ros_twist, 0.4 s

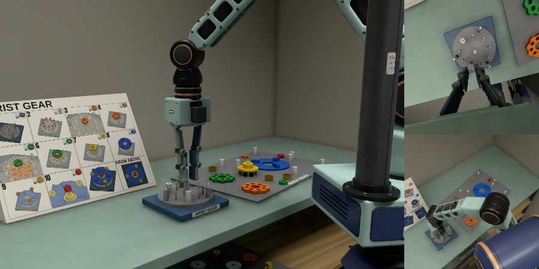R 265 407 103, 0 0 -100, 53 -85 0, 20. Base. Camera -691 492 386, 97 -12 -19, -12 -99 0

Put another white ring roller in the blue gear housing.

twist: {linear: {x: 0.084, y: -0.036, z: 0.000}, angular: {x: 0.00, y: 0.00, z: 0.08}}
gripper: {position: 0.030}
cmd_vel: {linear: {x: 0.000, y: 0.000}, angular: {z: 0.000}}
